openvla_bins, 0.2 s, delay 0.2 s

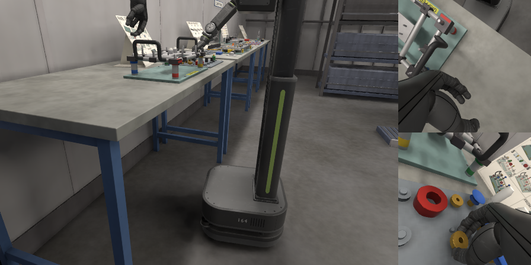R -9 -458 1581, -2 92 39, -90 16 -42, 22, tips 12 22 104, 21 57 105, 5 56 105, -8 34 49, -18 33 44. L -229 -354 847, -42 86 -29, -19 -39 -90, 32, tips 12 -17 104, 20 -61 106, 5 -62 105, -8 -34 55, -18 -33 50. Base. Camera 1071, 3 -92 -39

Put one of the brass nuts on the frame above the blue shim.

125 103 111 127 127 129 21 128 128 128 128 128 128 128 128 128 128 128 128 128 128 128 128 128 128 128 128 128 101 128 128 128 128 128 128 128 128 128 128 128 128 128 128 128 128 128 128
